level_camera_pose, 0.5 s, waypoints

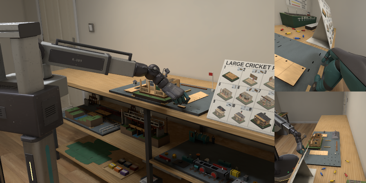R 210 516 1557, 33 90 29, 68 -1 -73, 24, tips 16 17 107, 16 77 106, 6 36 86, -9 31 77, -18 32 69. Base. Camera 550, -1 27 96, 100 5 0
R553629639533590529568499427024t500500500i500500500m500500500r500500500l500500500 B500500500

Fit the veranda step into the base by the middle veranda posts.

R552630639533590529568499427027t501499499i500502500m500500501r500500501l501500501
